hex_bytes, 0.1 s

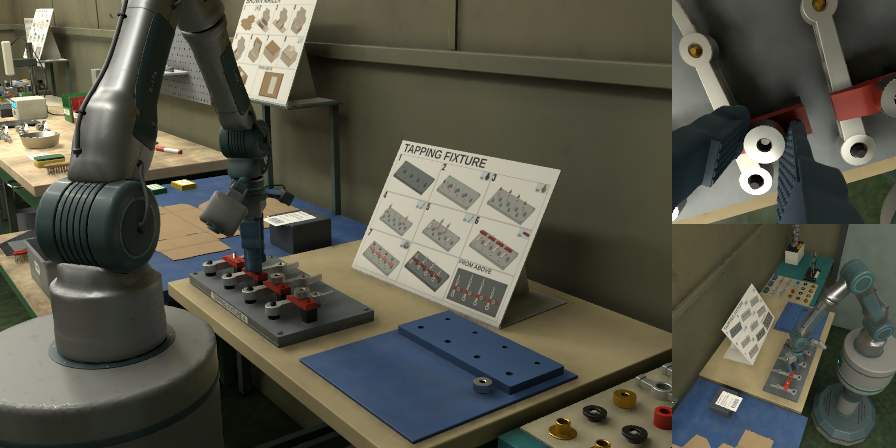R -172 494 1420, 1 100 0, -6 0 -100, 26. Base. Camera 560, -1 28 96, 100 3 0

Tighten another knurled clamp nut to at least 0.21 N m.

7D18018017F580DAD5FFF800800800
